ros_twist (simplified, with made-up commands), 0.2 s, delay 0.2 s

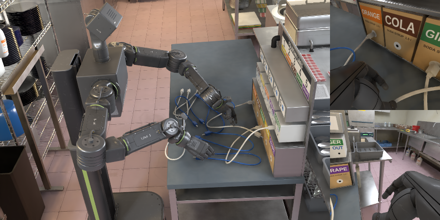R 469 -335 211, 37 44 -82, 77 -64 0, 18, tips 12 18 105, 13 60 105, 6 37 62, -8 34 55, -18 33 50. L 623 51 58, 36 -42 -84, -41 -87 26, 13, tips 13 -22 104, 13 -57 105, 5 -37 62, -8 -34 55, -18 -33 50. Base. Camera 411 -1484 1178, -6 83 -55, 100 2 -9

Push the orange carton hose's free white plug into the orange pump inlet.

right_twist: {linear: {x: 0.000, y: 0.000, z: 0.000}, angular: {x: 0.00, y: 0.00, z: 0.00}}
right_gripper: {position: 0.017}
right_thumb: {thumb_x: 0.000, thumb_y: 0.000, thumb_z: 0.000}
right_index: {index_x: 0.000, index_y: 0.000, index_z: 0.000}
right_middle: {middle_x: 0.000, middle_y: 0.000, middle_z: 0.000}
right_ring: {ring_x: 0.000, ring_y: 0.000, ring_z: 0.000}
right_little: {little_x: 0.000, little_y: 0.000, little_z: 0.000}
left_twist: {linear: {x: 0.014, y: -0.019, z: -0.016}, angular: {x: 0.01, y: 0.02, z: 0.00}}
left_gripper: {position: 0.014}
left_thumb: {thumb_x: 0.000, thumb_y: 0.012, thumb_z: 0.001}
left_index: {index_x: -0.002, index_y: -0.009, index_z: 0.001}
left_middle: {middle_x: 0.000, middle_y: 0.000, middle_z: 0.000}
left_ring: {ring_x: 0.000, ring_y: 0.000, ring_z: 0.000}
left_little: {little_x: 0.000, little_y: 0.000, little_z: 0.000}
cmd_vel: {linear: {x: 0.000, y: 0.000}, angular: {z: 0.00}}
